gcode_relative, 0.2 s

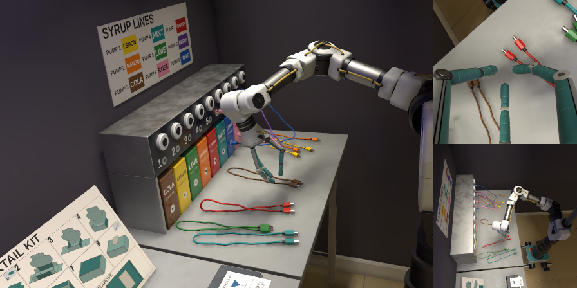R 496 -78 998, -34 -16 -93, 83 40 -37, 29, tips 0 -21 199, 18 11 200, -18 11 199. Base. Camera 128 1103 1681, 40 -82 -41, -91 -39 -10

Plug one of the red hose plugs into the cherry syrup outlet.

G91 G1 X0.1 Y-0.5 Z-0.1 A0.2 B0.0 C0.0 S29.0
M100 (base) -0.1 1.2 0.0
